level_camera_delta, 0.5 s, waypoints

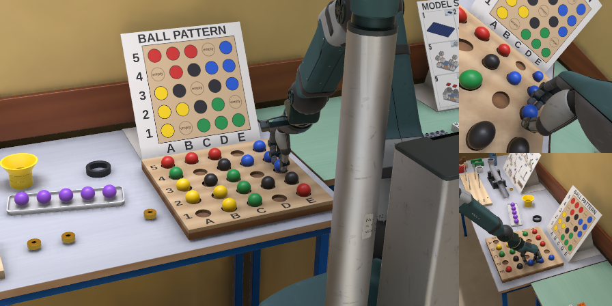R 120 764 1500, 0 100 2, -21 -2 98, 23, tips 15 27 124, 24 65 125, 7 66 125. Base. Camera 1570, 0 44 90, 100 -1 0

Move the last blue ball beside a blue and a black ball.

R501503499501500500486t500501500i500499500m500499500 B500500500
